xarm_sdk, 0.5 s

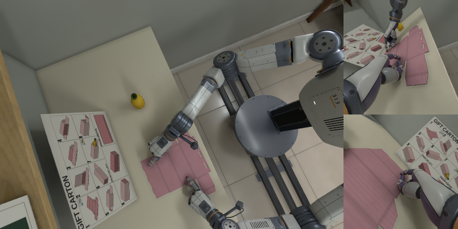R 753 -123 -8, 25 10 -96, 90 34 27, 0, tips 33 78 95, 29 112 121, 5 40 64, -10 38 59, -22 37 54. L 665 97 -12, 10 -25 -96, -36 89 -27, 0, tips 32 -78 95, 30 -116 118, 5 -40 64, -10 -37 59, -22 -37 55. Camera 692 -109 989, -6 -15 -99, -92 40 0
right.set_servo_cartesian([753.0, -123.2, -7.6, 164.4, -0.2, 110.5])
right.set_gripper_position(0)
right.move_thumb(32.6, 78.2, 94.6)
right.move_index(28.7, 111.8, 121.1)
right.move_middle(5.4, 40.3, 63.7)
right.move_ring(-9.9, 37.7, 58.8)
right.move_little(-21.9, 37.1, 54.3)
left.set_servo_cartesian([665.2, 96.6, -12.4, -164.3, -0.1, -158.0])
left.set_gripper_position(0)
left.move_thumb(32.4, -77.7, 94.9)
left.move_index(29.7, -116.4, 118.1)
left.move_middle(5.3, -40.4, 63.8)
left.move_ring(-9.6, -37.5, 58.7)
left.move_little(-21.8, -37.4, 54.7)

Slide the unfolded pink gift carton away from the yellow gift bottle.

right.set_servo_cartesian([746.1, -112.6, -11.0, 165.1, -0.2, 110.0])
right.move_thumb(32.8, 78.2, 95.3)
right.move_index(29.7, 106.5, 122.9)
right.move_middle(5.4, 40.4, 63.6)
right.move_ring(-9.9, 37.8, 58.7)
right.move_little(-21.7, 37.1, 54.2)
left.set_servo_cartesian([665.1, 112.9, -16.7, -165.0, -0.4, -160.0])
left.move_thumb(32.9, -78.2, 95.2)
left.move_index(27.3, -101.0, 123.9)
left.move_middle(5.2, -40.4, 63.7)
left.move_ring(-9.5, -37.5, 58.8)
left.move_little(-21.4, -37.3, 55.2)
